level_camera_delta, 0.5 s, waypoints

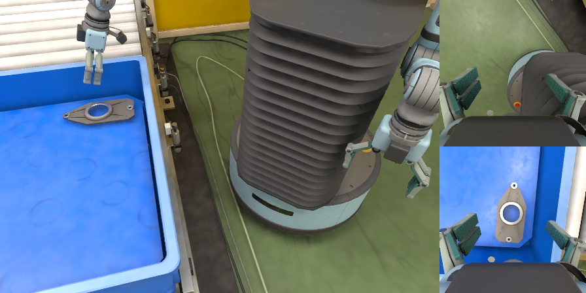R -386 552 829, -34 93 -9, -30 -2 95, 120. L 343 537 416, 0 100 0, -86 0 51, 120. Camera 1011, 1 73 68, 100 -1 0

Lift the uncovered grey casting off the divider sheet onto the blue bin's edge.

R492501487496511506500 L500500500
